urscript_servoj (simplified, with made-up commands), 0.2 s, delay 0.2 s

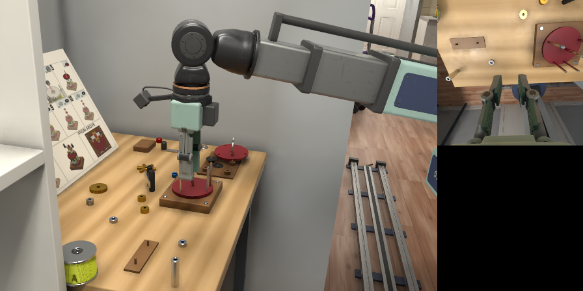R joints -11 100 112 71 0 -100 20, 671 120 132, 0 0 -100, -15 -99 0, 28. Torso joints 620. Base. Camera 557 847 466, 8 -93 -36, -99 -10 4
servoj([-0.1917, 1.7421, 0.112, 0.071, -0.0033, -1.7417, 0.3416])
rq_move(182)
set_torso([0.620])
set_base([0.000, 0.000, 0.0000])

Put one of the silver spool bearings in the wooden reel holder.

servoj([-0.2685, 1.6140, 0.114, 0.074, -0.0057, -1.6161, 0.2192])
set_base([0.000, 0.000, 0.0001])
